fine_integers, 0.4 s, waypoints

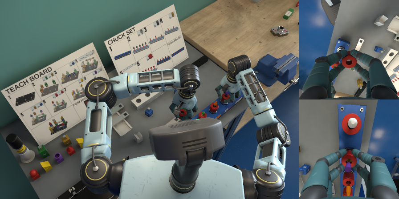R 573 -219 90, 1 1 -100, -67 -75 -1, 10, tips 19 -13 131, 19 14 130, -19 14 130, -19 -14 130. L 402 -13 187, -1 1 -100, 40 92 1, 6, tips 19 10 130, 19 -11 130, -19 -16 131, -19 16 131. Base. Camera -194 66 1119, 57 5 -82, 9 -100 0
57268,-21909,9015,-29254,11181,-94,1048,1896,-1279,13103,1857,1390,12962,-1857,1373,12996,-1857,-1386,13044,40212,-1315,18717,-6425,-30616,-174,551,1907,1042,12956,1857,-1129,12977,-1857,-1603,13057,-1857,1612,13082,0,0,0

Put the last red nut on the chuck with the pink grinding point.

57252,-22052,9016,-29298,11211,-93,0,1741,-553,12831,1957,256,12418,-1757,173,12496,-1757,-485,12744,40592,-6059,15427,-6007,-30804,20,0,1812,488,12717,1857,-167,12594,-1857,-429,12585,-1857,329,12594,14,-6,-1
